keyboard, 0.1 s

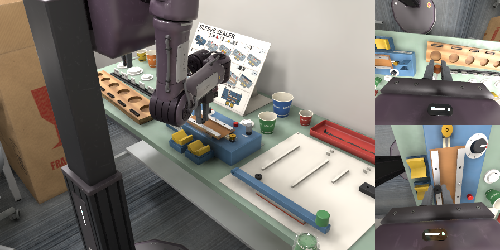R 12 673 1139, 0 100 -1, 77 1 64, 21. L -256 541 1349, 0 100 -1, -64 0 77, 17. Base. Camera 779, -3 52 85, 100 6 0

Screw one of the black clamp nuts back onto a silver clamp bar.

R> f1 x21 L> x17
